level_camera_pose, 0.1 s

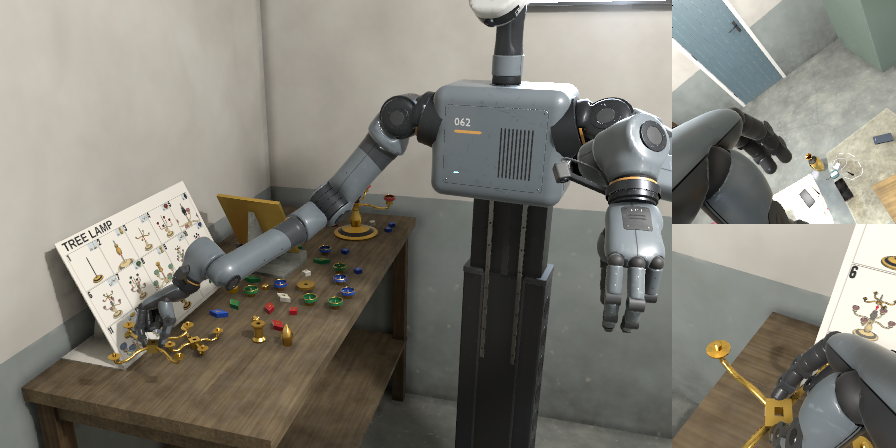R -422 712 1233, -6 89 -44, -96 8 28, 6, tips 12 31 122, 25 63 124, 6 45 63, -14 42 56. L 351 384 730, -3 100 -2, 22 2 97, 58, tips 17 -10 123, 27 -84 124, 6 -84 124, -13 -40 66. Base. Camera 810, -1 34 94, 100 2 0
R395678558494589456404508528006t500500500i500500500m500500500r500500500 L588596433497600498522502597058t500500500i500500500m500500500r500500500 B500500500

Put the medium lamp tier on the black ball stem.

R395665557502589455401508511000t513536483i497464479 Lm500499500
